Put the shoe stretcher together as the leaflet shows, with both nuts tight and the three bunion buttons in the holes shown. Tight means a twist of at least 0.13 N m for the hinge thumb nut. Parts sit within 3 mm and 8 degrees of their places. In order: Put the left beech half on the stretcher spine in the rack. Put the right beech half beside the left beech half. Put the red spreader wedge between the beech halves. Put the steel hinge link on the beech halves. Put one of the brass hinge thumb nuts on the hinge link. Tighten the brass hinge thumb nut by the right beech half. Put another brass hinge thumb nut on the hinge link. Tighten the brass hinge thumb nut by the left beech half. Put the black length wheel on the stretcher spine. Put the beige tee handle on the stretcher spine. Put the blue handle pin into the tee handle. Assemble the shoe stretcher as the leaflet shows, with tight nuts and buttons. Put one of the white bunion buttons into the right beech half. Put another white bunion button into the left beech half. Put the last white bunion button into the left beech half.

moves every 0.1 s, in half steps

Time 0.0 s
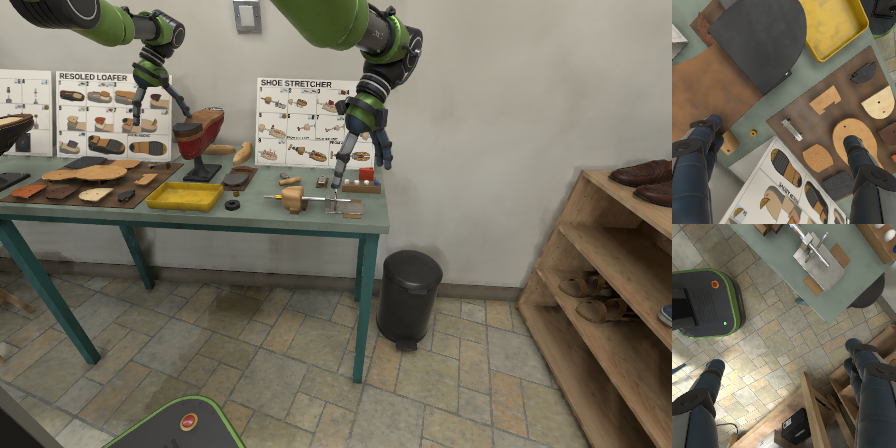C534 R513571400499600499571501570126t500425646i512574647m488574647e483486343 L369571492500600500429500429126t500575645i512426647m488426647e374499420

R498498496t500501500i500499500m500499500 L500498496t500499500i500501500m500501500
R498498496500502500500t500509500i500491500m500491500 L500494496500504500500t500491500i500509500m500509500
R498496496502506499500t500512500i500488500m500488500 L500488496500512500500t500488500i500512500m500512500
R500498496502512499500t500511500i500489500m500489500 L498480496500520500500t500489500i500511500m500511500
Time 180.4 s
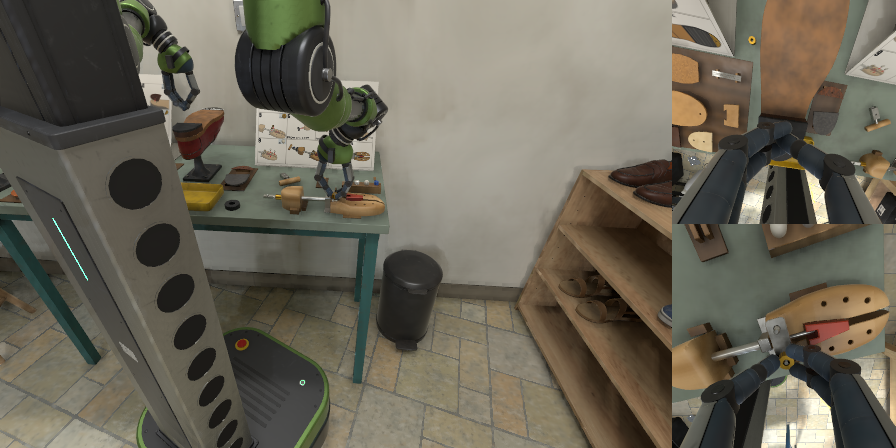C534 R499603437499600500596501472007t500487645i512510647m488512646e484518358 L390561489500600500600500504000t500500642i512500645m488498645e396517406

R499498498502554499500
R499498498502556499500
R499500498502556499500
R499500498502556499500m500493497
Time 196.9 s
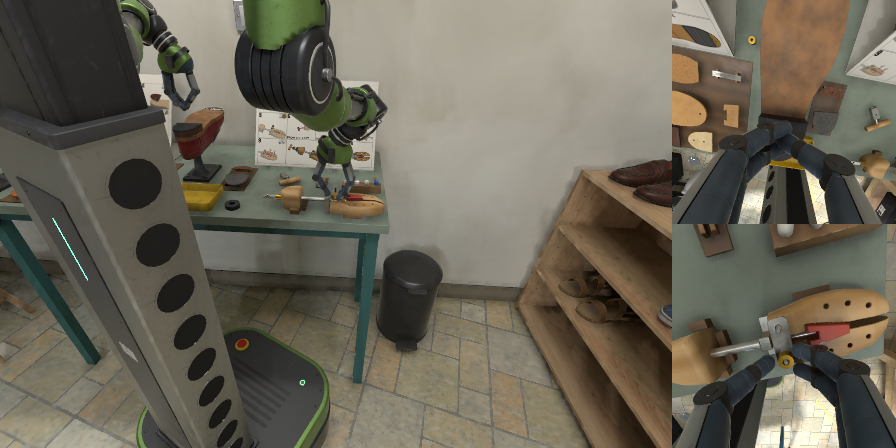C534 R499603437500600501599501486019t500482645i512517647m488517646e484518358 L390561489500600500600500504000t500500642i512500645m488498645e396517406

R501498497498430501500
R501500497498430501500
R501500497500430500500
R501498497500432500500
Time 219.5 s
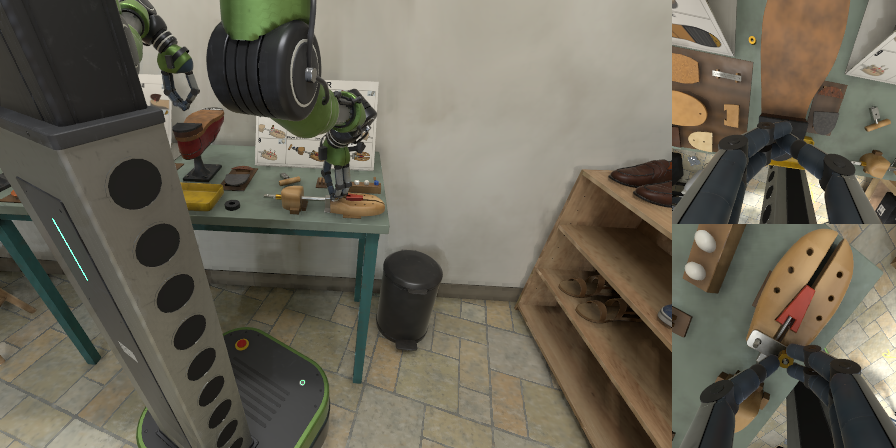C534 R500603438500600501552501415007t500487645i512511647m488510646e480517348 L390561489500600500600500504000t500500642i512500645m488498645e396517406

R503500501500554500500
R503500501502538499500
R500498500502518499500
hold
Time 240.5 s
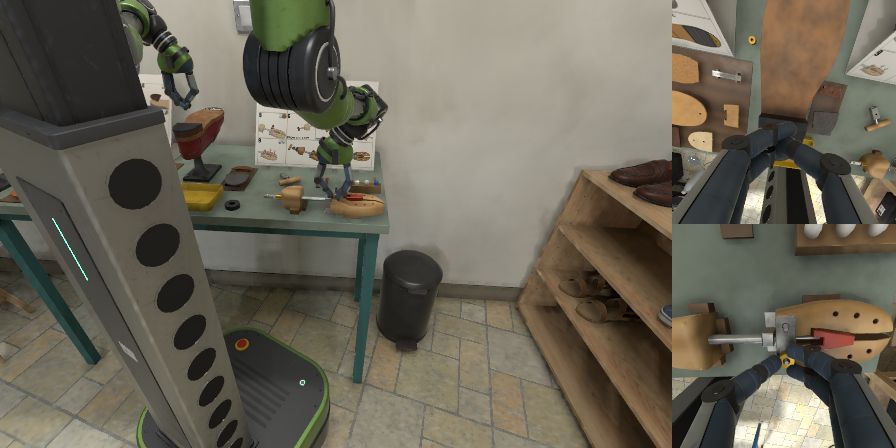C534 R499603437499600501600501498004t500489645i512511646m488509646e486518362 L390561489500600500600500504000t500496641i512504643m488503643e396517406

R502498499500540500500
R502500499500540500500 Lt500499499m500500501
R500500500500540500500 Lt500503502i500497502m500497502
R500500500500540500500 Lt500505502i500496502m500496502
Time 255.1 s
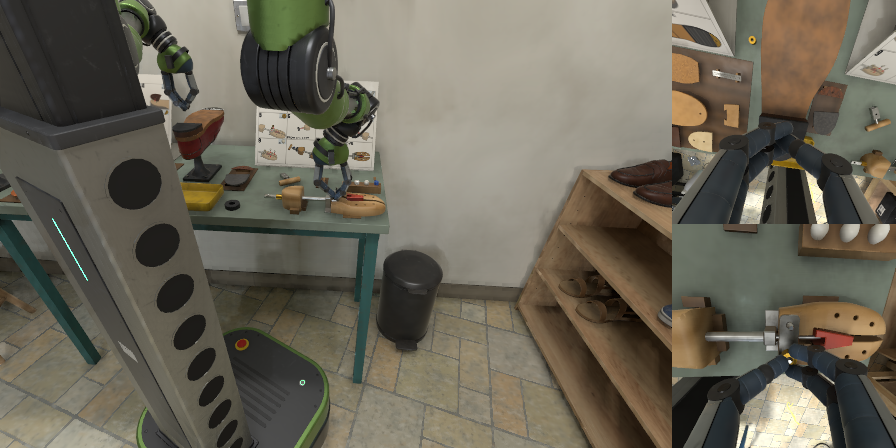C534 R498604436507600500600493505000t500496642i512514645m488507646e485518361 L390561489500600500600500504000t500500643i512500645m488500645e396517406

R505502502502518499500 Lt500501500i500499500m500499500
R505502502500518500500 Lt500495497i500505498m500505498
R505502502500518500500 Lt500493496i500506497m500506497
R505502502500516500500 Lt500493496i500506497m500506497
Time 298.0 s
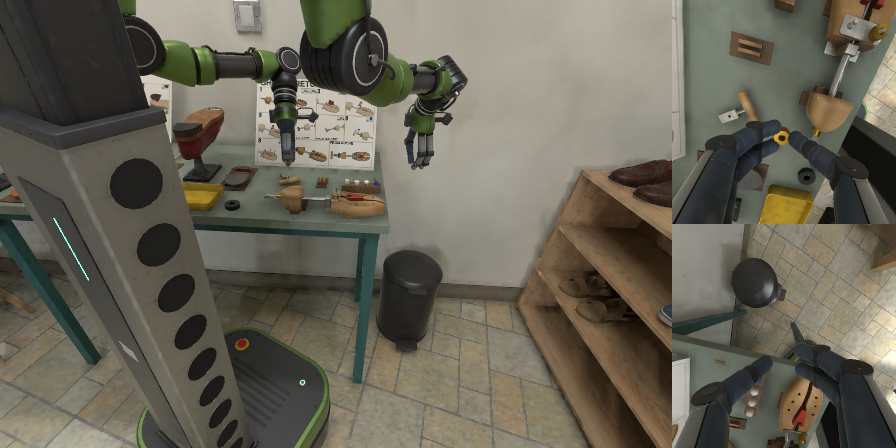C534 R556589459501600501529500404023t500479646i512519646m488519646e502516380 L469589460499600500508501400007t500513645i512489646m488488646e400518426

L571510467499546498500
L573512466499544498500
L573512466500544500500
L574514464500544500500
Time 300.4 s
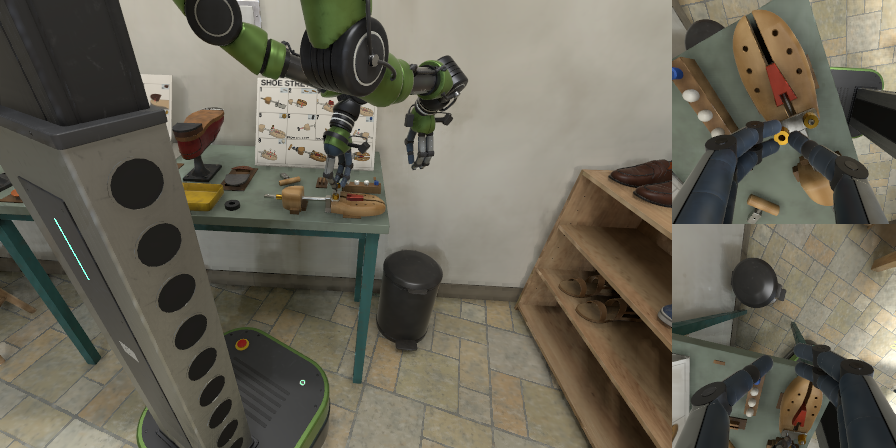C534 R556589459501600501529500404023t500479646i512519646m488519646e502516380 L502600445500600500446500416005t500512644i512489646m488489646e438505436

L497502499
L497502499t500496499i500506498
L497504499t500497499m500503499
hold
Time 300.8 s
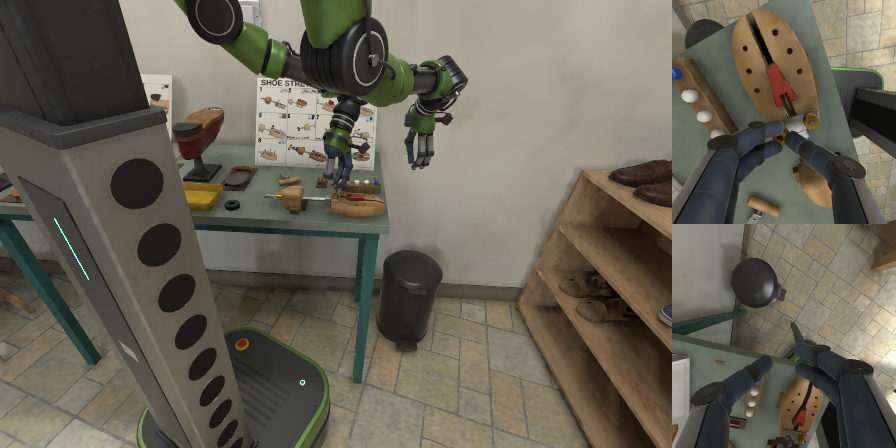C534 R556589459501600501529500404023t500479646i512519646m488519646e502516380 L502600445500600500446500416000t500509643i512491645m488492645e438505436

L497498499t500496499
hold
hold
hold
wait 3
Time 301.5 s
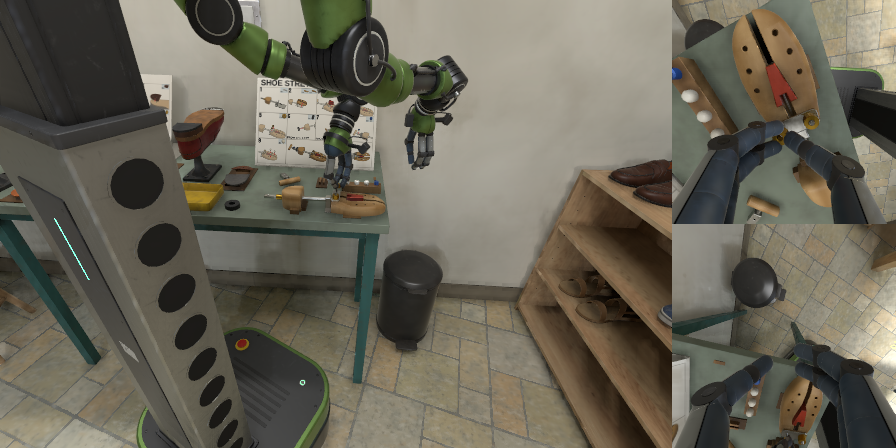C534 R556589459501600501529500404023t500479646i512519646m488519646e502516380 L502600445500600500446500416000t500508643i512491646m488491645e438505436

L495498498
L495500498
hold
L497500497
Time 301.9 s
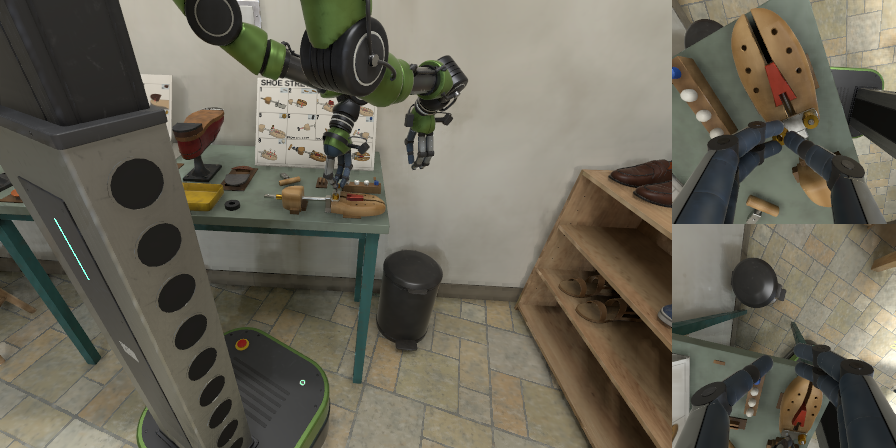C534 R556589459501600501529500404023t500479646i512519646m488519646e502516380 L502600445500600500446500416000t500508643i512491646m488491645e438505436

L495500498
hold
L494500496
Li500506497m500505498
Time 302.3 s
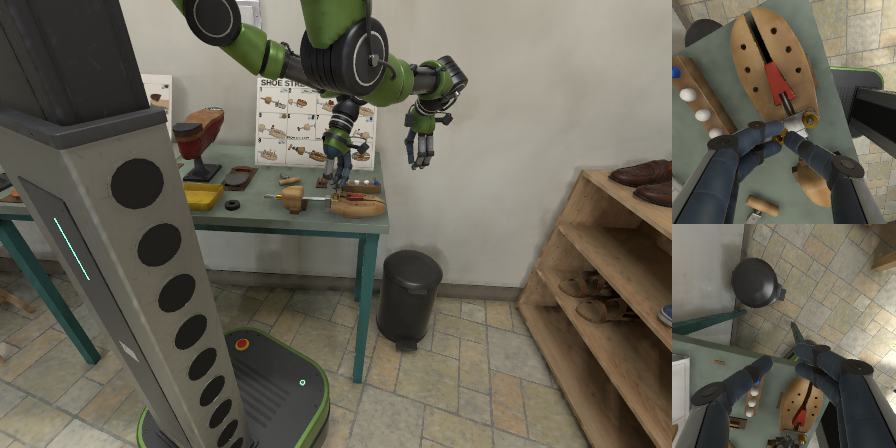C534 R556589459501600501529500404023t500479646i512519646m488519646e502516380 L501600445500600500446500416000t500508643i512491646m488491645e438505435

hold
hold
L497500497
hold
hold
L497498497
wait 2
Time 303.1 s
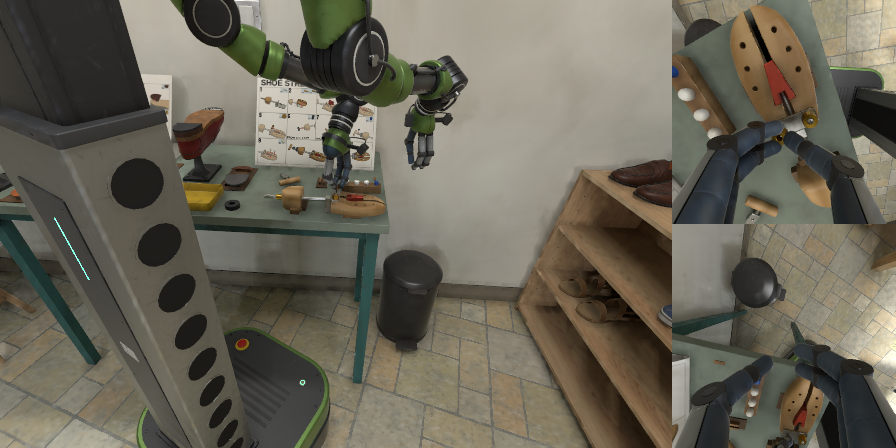C534 R556589459501600501529500404023t500479646i512519646m488519646e502516380 L501600445500600500446500416000t500508643i512490646m488491645e437505435

L497498497504500498500t500498499i500507497
L497498497505500496500
L497498497506500495500
L495498498506500495500
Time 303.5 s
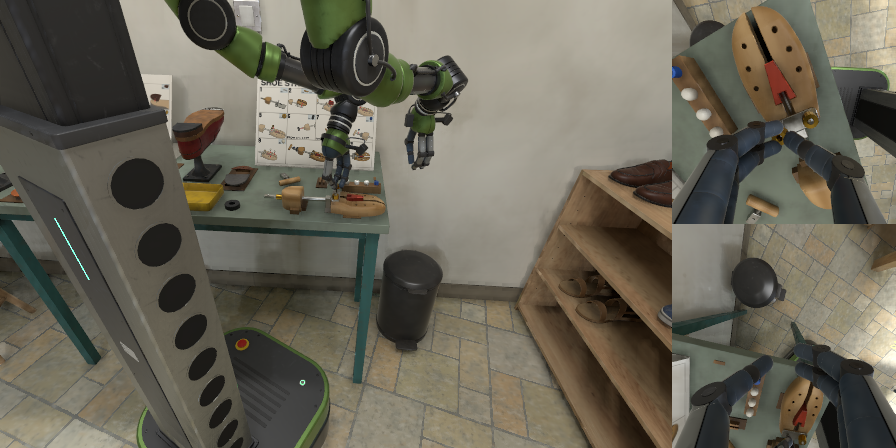C534 R556589459501600501529500404023t500479646i512519646m488519646e502516380 L501600445502600503446504416000t500508643i512490646m488491645e435507434

L497498497508500494500
L496498495508500494500t500496499i500506498m500504499
L496500495507500492500
L496500495507500492500
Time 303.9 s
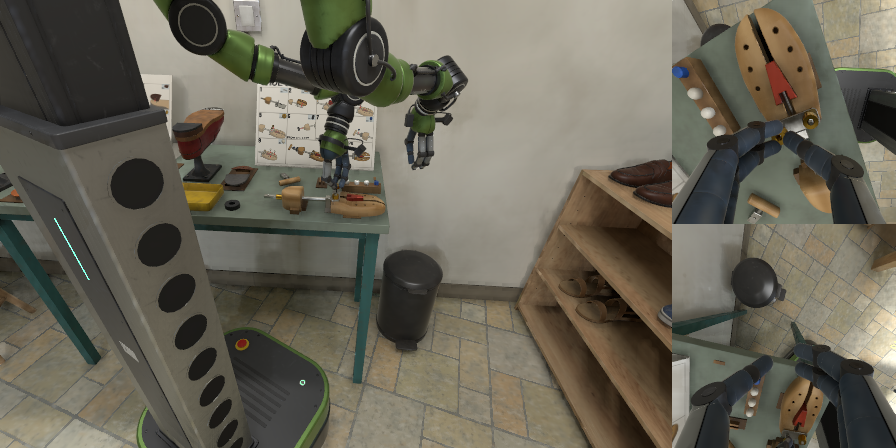C534 R556589459501600501529500404023t500479646i512519646m488519646e502516380 L501600444506600508447510416000t500507643i512490646m488491646e431509432

L497500497507500492500m500505498
L497500497508500494500i500507498m500506498
L497500497506500495500
L497500497506500495500
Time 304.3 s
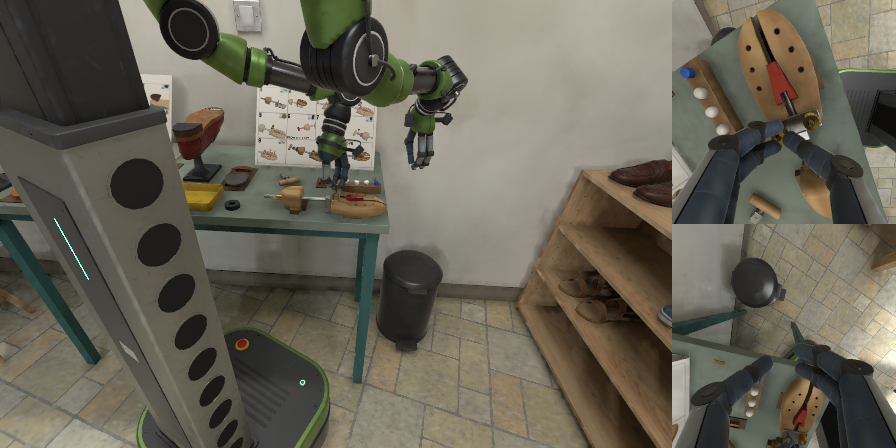C534 R556589459501600501529500404023t500479646i512519646m488519646e502516380 L501601444509599513447516417000t500507643i512490647m488491646e427511430

L497498497506500495500i500507497
L497498497508500494500t500496499
hold
hold
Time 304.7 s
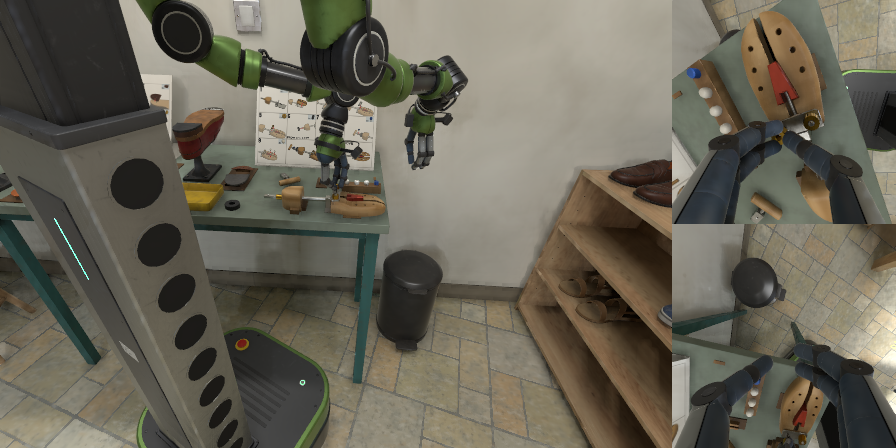C534 R556589459501600501529500404023t500479646i512519646m488519646e502516380 L501601444512598517448521417000t500507644i512491647m488491646e425512429

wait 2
L497500499
hold
L497502499
L497502499
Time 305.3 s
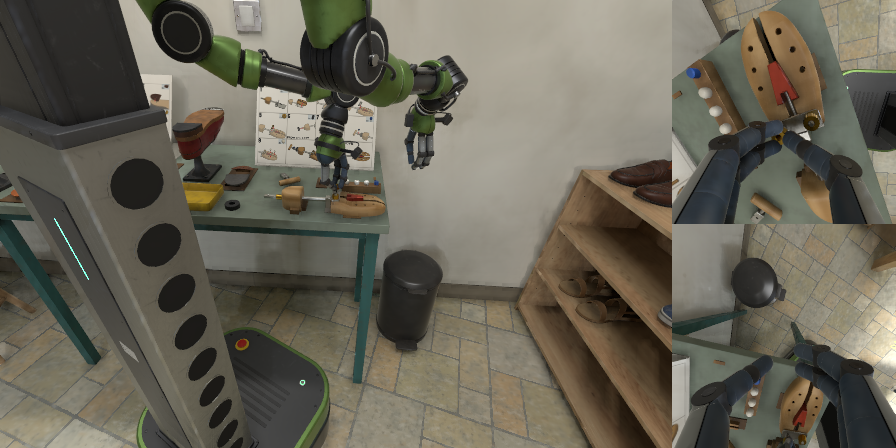C534 R556589459501600501529500404023t500479646i512519646m488519646e502516380 L501601444512598517448521417000t500507644i512491647m488491646e425512429

L497502499
hold
L497500499
L497500499
L497502499
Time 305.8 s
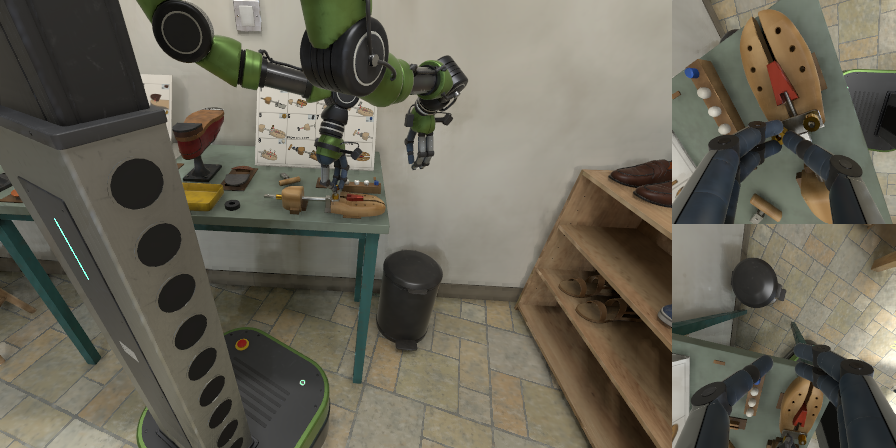C534 R556589459501600501529500404023t500479646i512519646m488519646e502516380 L501602444512598517448521417000t500507644i512491647m488491646e425512429

L497502499
L497502499
L497502499
L497502499
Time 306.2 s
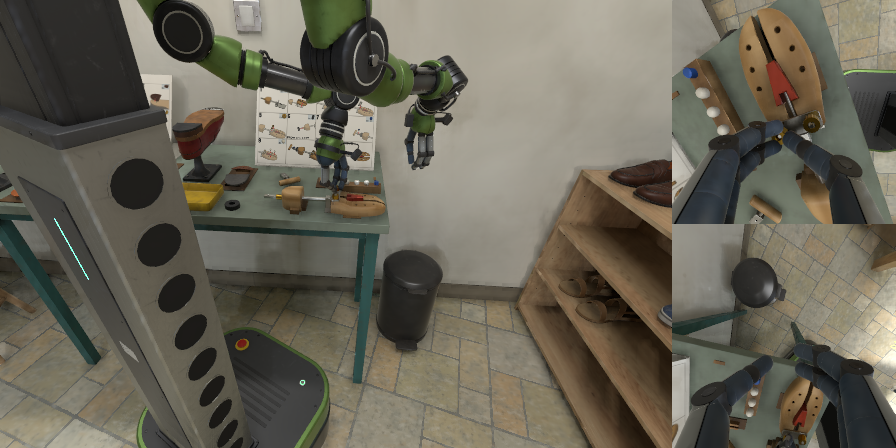C534 R556589459501600501529500404023t500479646i512519646m488519646e502516380 L501602444512598517448521417000t500507644i512491647m488491646e425512429

hold
L497500499
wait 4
L496498500i500508497m500507498
hold
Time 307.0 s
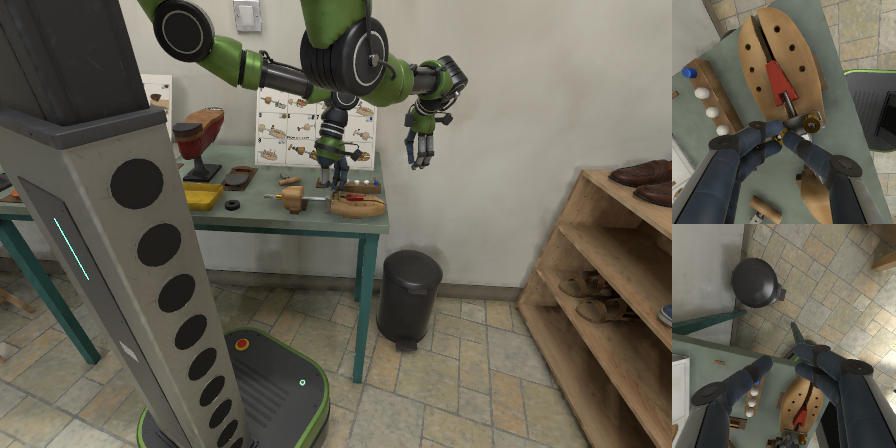C534 R556589459501600501529500404023t500479646i512519646m488519646e502516380 L500602444512598517448521417000t500507644i512491647m488492646e425512429

hold
hold
L496498500496500502500t500497499i500507497m500504498
L498498501492502506500t500499499i500502499m500501499
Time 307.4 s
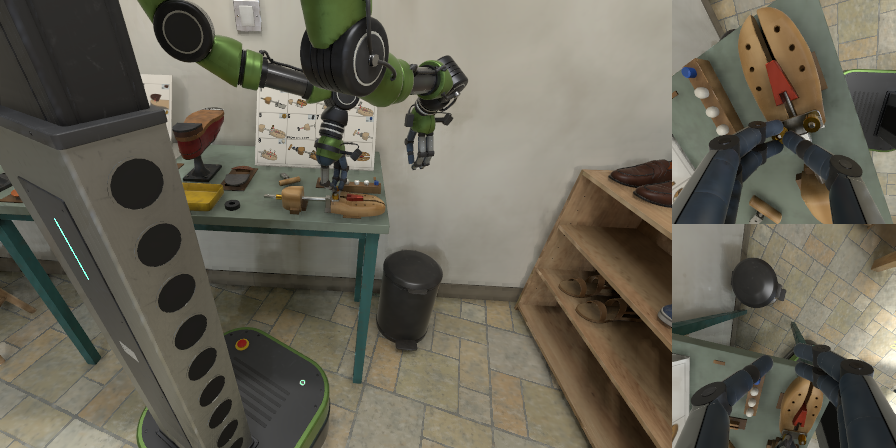C534 R556589459501600501529500404023t500479646i512519646m488519646e502516380 L500602444512598515447519417000t500507644i512491647m488493646e425512429

L499498503489504510500t500501500i500499500m500499500
L502498504485504511500t500502500i500498500m500497500
L503500505484504512500t500503500i500496500m500496500
L503500505484504512500t500504500i500495500m500494500
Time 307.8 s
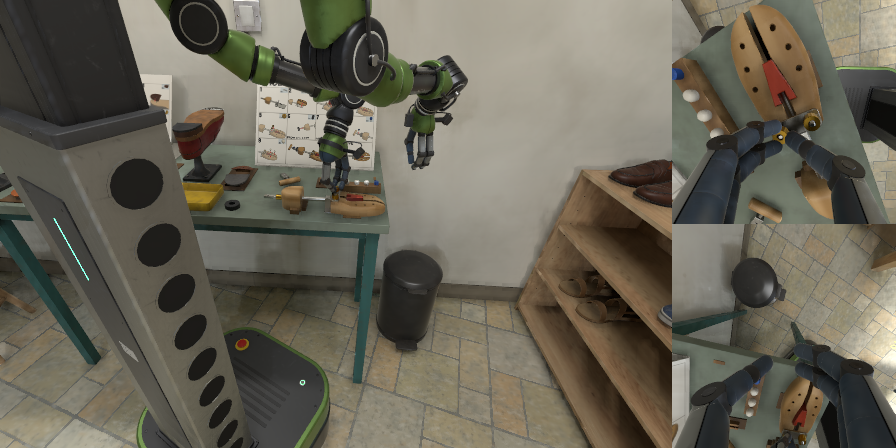C534 R556589459501600501529500404023t500479646i512519646m488519646e502516380 L501602445505600506444508417004t500510644i512488647m488491646e432509432

L502500504485504511500t500508501i500493500m500490501
L501500502489504510500t500509501
Lt500507501i500497500m500495501
Lt500502501m500499500
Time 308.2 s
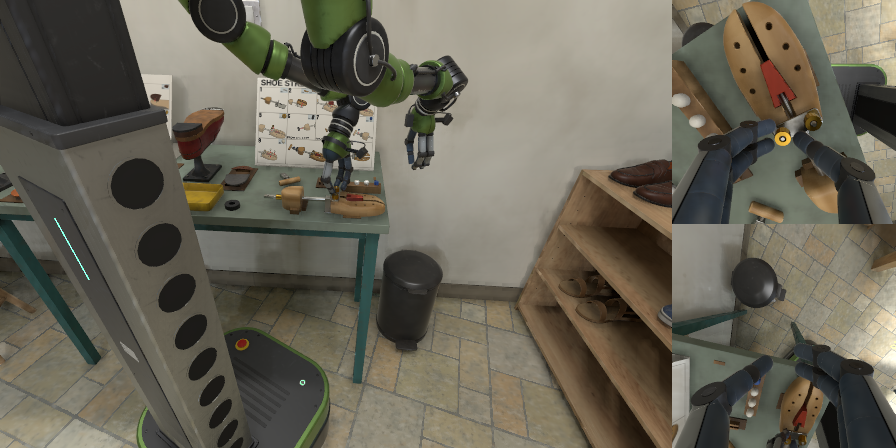C534 R556589459501600501529500404023t500479646i512519646m488519646e502516380 L501603445500600500442500418019t500519645i512482647m488483647e440504436

hold
hold
Lt500495500i500506500m500505500
Lt500494500
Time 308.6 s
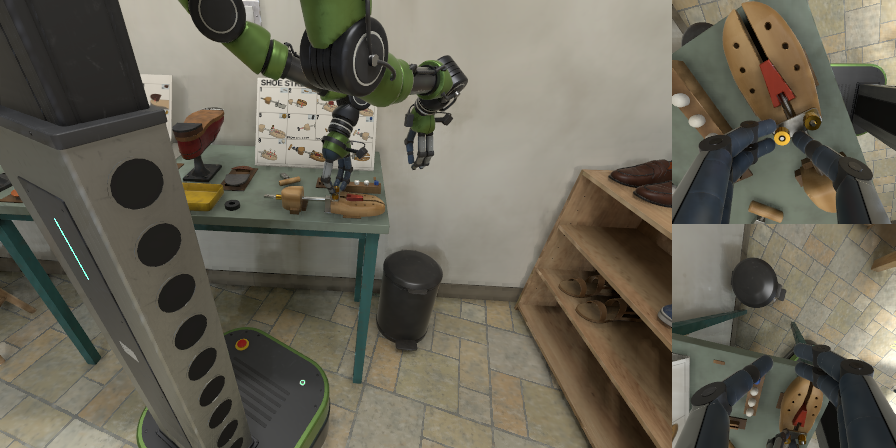C534 R556589459501600501529500404023t500479646i512519646m488519646e502516380 L501603445500600500442500418015t500516646i512484647m488485647e440504436

L497498499t500494500m500505500
Lt500497500i500506500m500505500
Lt500500499i500506500m500501500
Lt500495498i500503499m500503499
Lt500492496i500504497m500505497
Li500504497m500505498
Lt500492497
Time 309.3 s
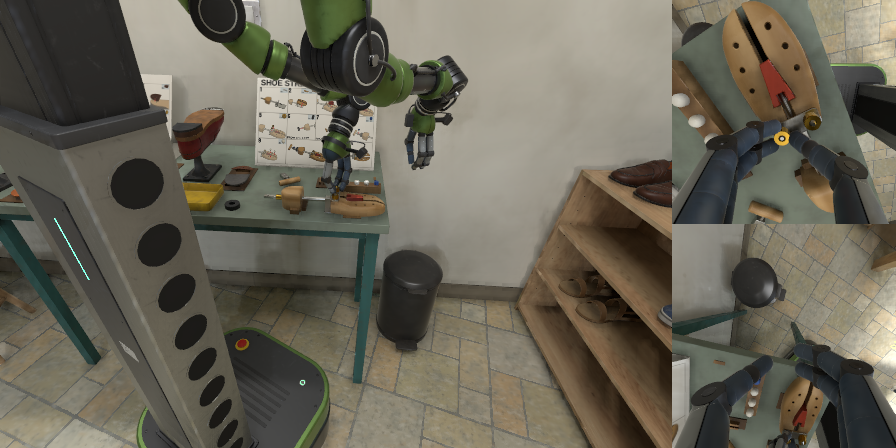C534 R556589459501600501529500404023t500479646i512519646m488519646e502516380 L501603445500600500442500418008t500513645i512488647m488488647e440504436

Lt500493498i500505498
L498496501500510500500
L498496501500528500500i500506498m500505498
L498496501500544500500
L496498500500550500500
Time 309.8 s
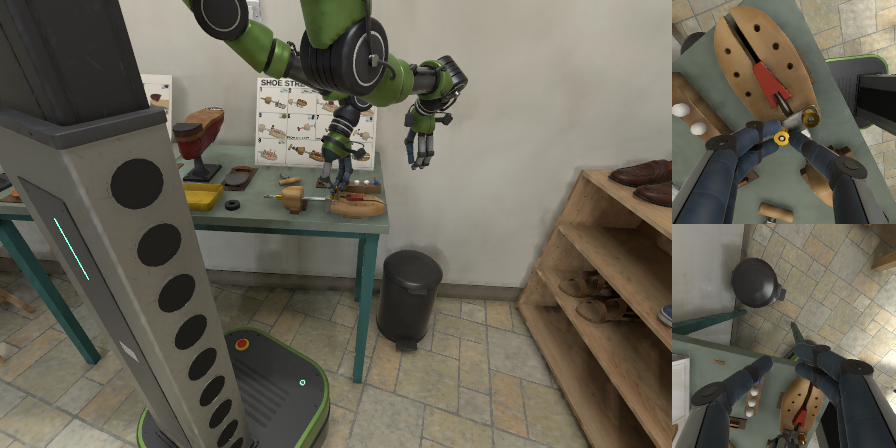C534 R556589459501600501529500404023t500479646i512519646m488519646e502516380 L501603445500600500431500427008t500513646i512488647m488488646e442502436

L496498500500552500500
L496498500500554500500t500492497
L496498500500554500500
L496498500500554500500
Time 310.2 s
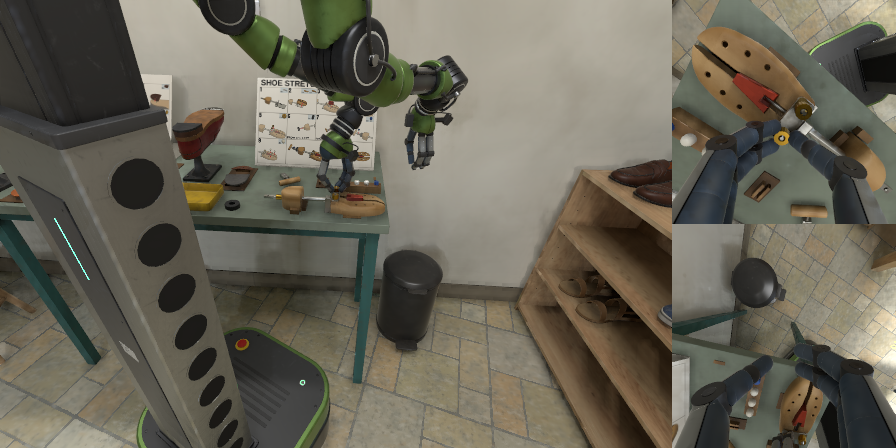C534 R556589459501600501529500404023t500479646i512519646m488519646e502516380 L501603445500600500411500453008t500513646i512488647m488488646e446500435

L496498500500552500500i500507497m500505498
L496498500501552502500
L496498500501554502500
L497498499500554500500t500492497m500506498
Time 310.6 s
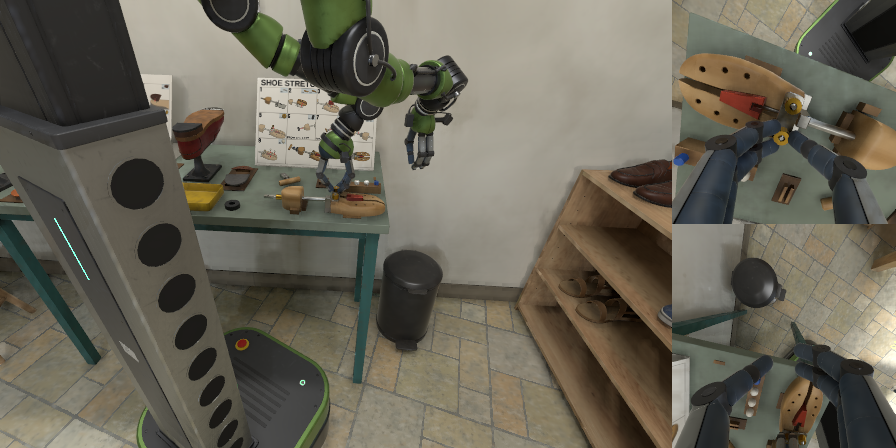C534 R556589459501600501529500404023t500479646i512519646m488519646e502516380 L501603445500600500401500485007t500513645i512488647m488488646e448499433

L498498501500554500500
L498498501500552500500i500508497
L498498501502552499500
L497498499502552499500
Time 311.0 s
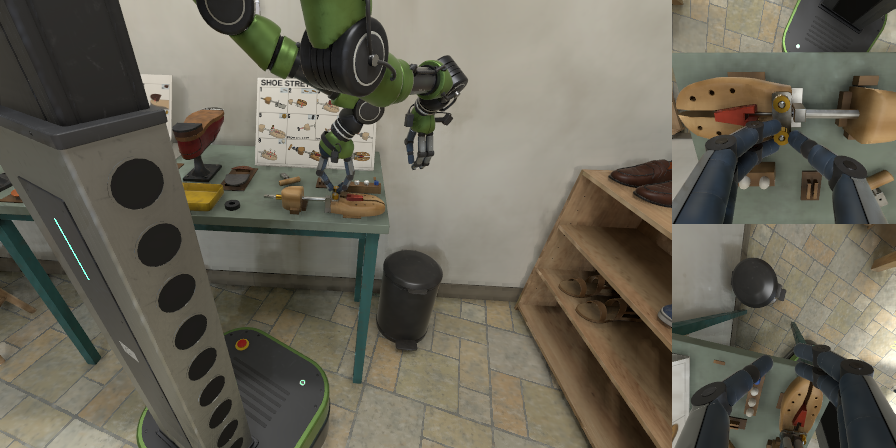C534 R556589459501600501529500404023t500479646i512519646m488519646e502516380 L501603446499600500402500518007t500513645i512488647m488488646e447500430

L497498499502554499500
L497498499500554500500
L497498499500544500500
hold
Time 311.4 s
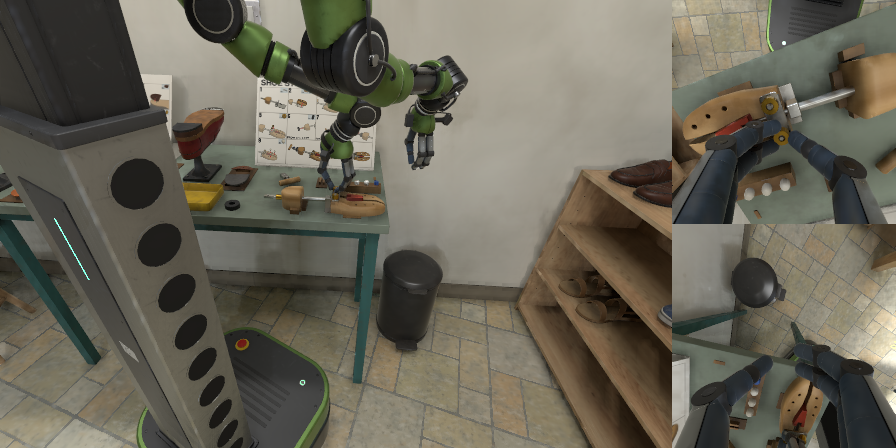C534 R556589459501600501529500404023t500479646i512519646m488519646e502516380 L501603446499600500412500548007t500513645i512488647m488488646e442504427

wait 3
Lt500496499i500504499m500503499
Lt500499500i500501500m500500501
Lt500502500i500498500m500498500
Lt500503500i500497500m500497500
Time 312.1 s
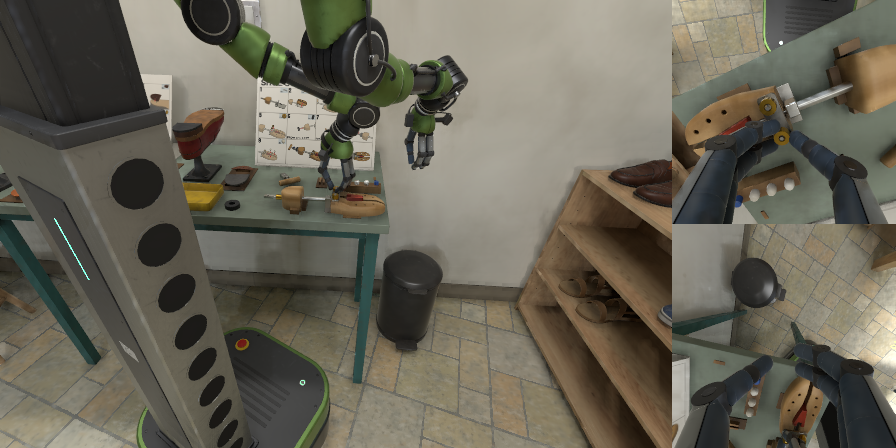C534 R556589459501600501529500404023t500479646i512519646m488519646e502516380 L501603446500600500414500551010t500514646i512487647m488487647e441504427

Lt500504499i500496499m500496499
Li500496500m500496500
Lm500497500
hold
L497498499500488500500t500501500
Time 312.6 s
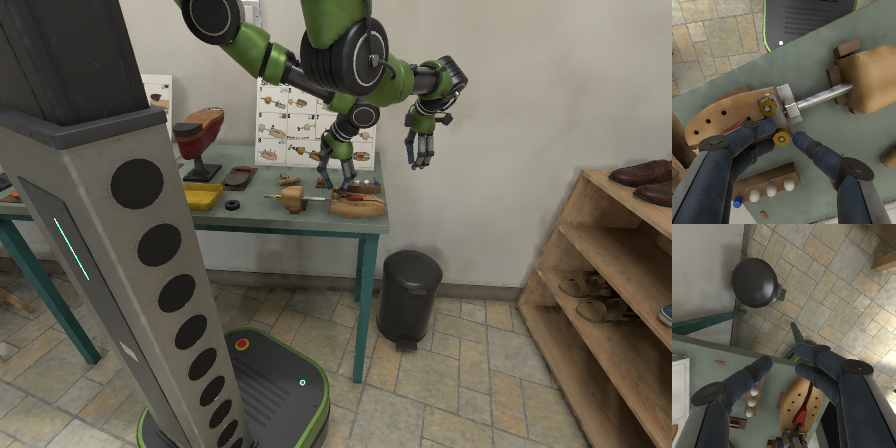C534 R556589459501600501529500404023t500479646i512519646m488519646e502516380 L501603446499600500414500551018t500518645i512483647m488483647e442504427

L497498499500464500500
L497498499500444500500
L497500499500432500500
L497498499500430500500
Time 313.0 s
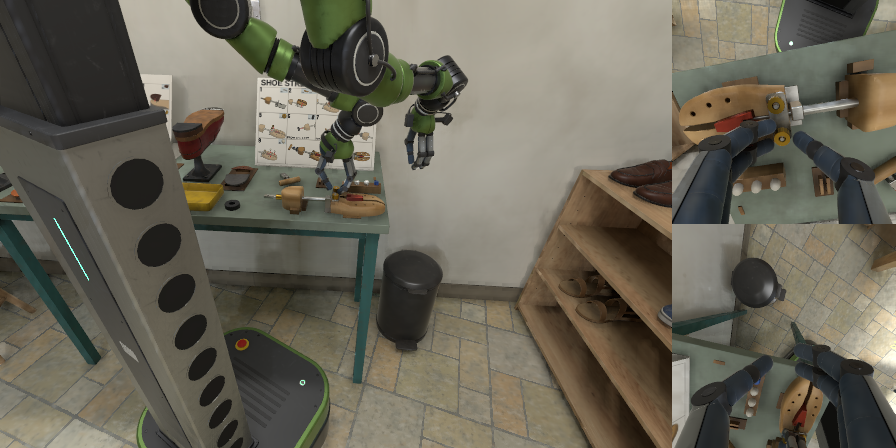C534 R556589459501600501529500404023t500479646i512519646m488519646e502516380 L501603445500600500403500525019t500519645i512483647m488482647e446501429

L497498499500430500500
L496496500500430500500
L496496500500430500500
L497496497500430500500
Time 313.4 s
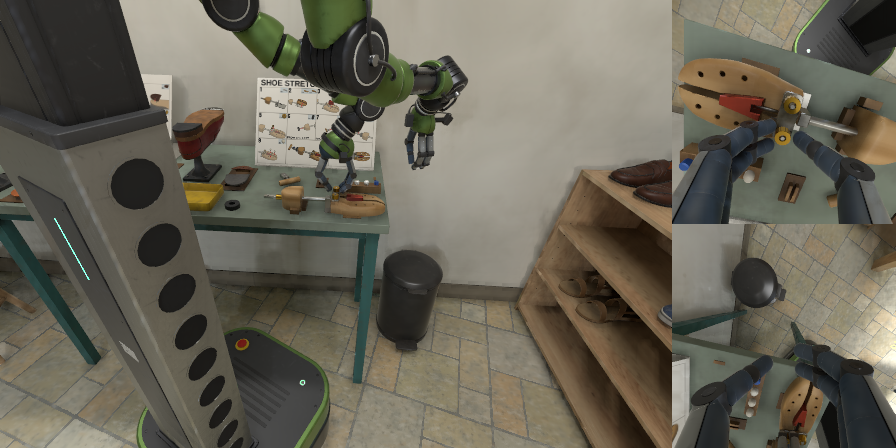C534 R556589459501600501529500404023t500479646i512519646m488519646e502516380 L501603445499600501402500481019t500519645i512483647m488482647e448499433

L497498497499430498500
L497498497499430498500
L497498499499430498500
L497498499500430500500
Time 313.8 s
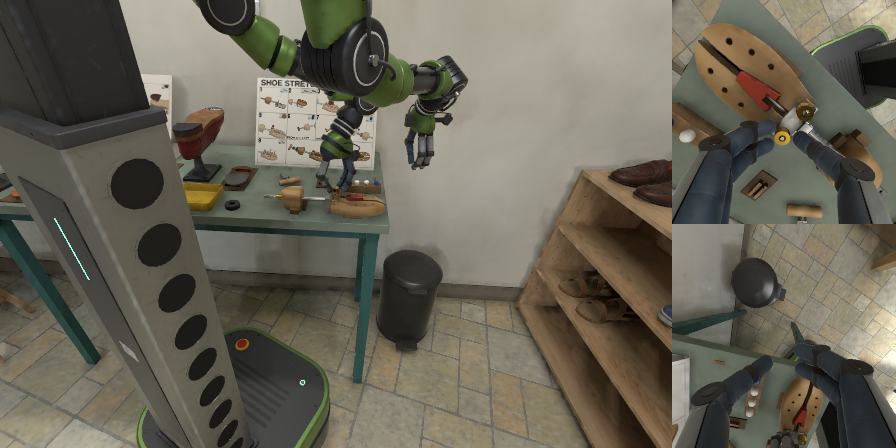C534 R556589459501600501529500404023t500479646i512519646m488519646e502516380 L501603445500600501419500441019t500519645i512483647m488482647e445501435

L497498499498430501500
L497498499497444499500
L497498499499468498500
hold
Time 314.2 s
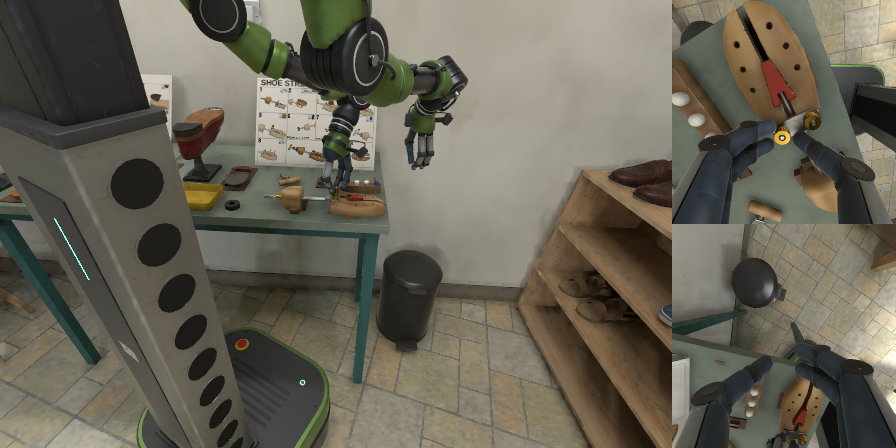C534 R556589459501600501529500404023t500479646i512519646m488519646e502516380 L501603445499600500444499417019t500519645i512483647m488482647e440504436

hold
hold
L497498499500500500500t500497500i500505500m500504500
Lt500496500m500505500
L497498499i500506500m500505500
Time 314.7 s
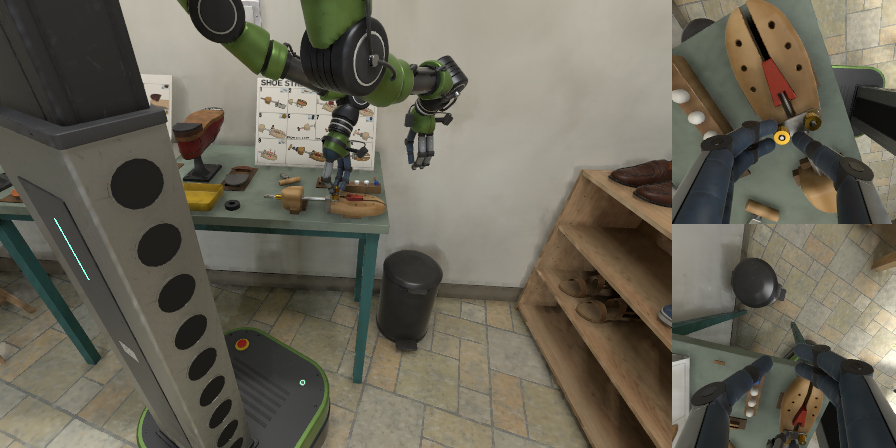C534 R556589459501600501529500404023t500479646i512519646m488519646e502516380 L501603445499600500445500416014t500517645i512485647m488485647e439504436

Lt500496501i500506500m500505500
Lt500498500i500501499m500505500
Lt500501500i500500499m500505500
Lt500497499i500504499m500502499
Lt500494498i500507498m500504498
Lm500503498
Lt500494498m500504498
L497498499500502500500i500506498
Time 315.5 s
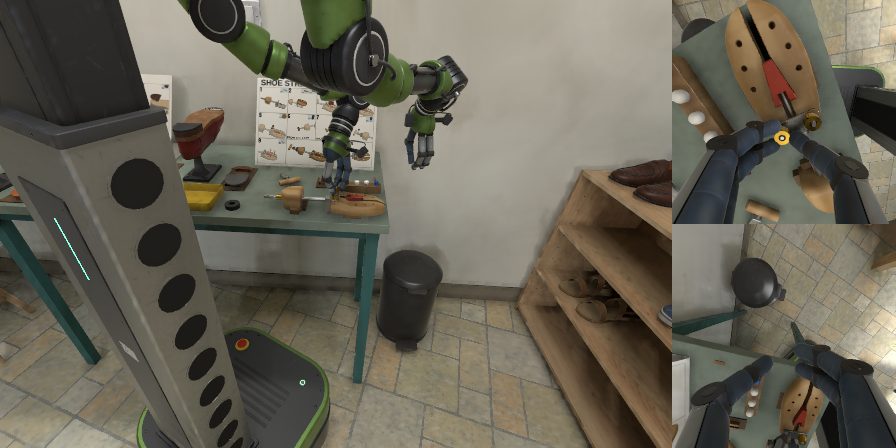C534 R556589459501600501529500404023t500479646i512519646m488519646e502516380 L501603445499600500445500416008t500514645i512488647m488489647e440504436

L497498499500518500500
L497498499500538500500
L497500499500550500500
L497500499500554500500
